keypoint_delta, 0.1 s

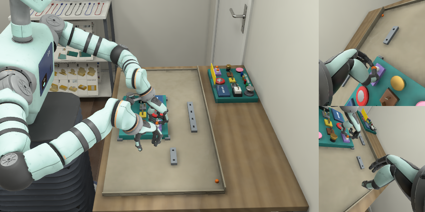R -46 722 780, 0 100 0, 84 0 54, 39, tips 12 14 105, 18 65 106, 4 65 105. L -15 810 996, -9 100 1, -97 -9 24, 2, tips 15 -27 91, 16 -48 91, 5 -37 55. Base. Camera 1670, -1 59 81, 100 1 0

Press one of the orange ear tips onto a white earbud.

R500500500t500500500i500500500m500499500 L500499499505500499496499501t500496498i500503499m500500499 B500500500
